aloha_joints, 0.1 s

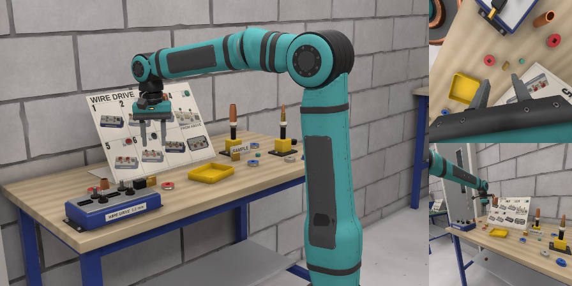R joints -24 0 100 0 80 48, 606 240 143, 1 -1 -100, 40 91 0, 46. Camera -772 704 517, 87 -42 -26, -44 -90 -3
[-0.417, -0.002, 1.738, -0.008, 1.400, 0.834, 0.41]

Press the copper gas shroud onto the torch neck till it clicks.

[-0.536, 0.036, 1.715, 0.000, 1.390, 0.620, 0.41]
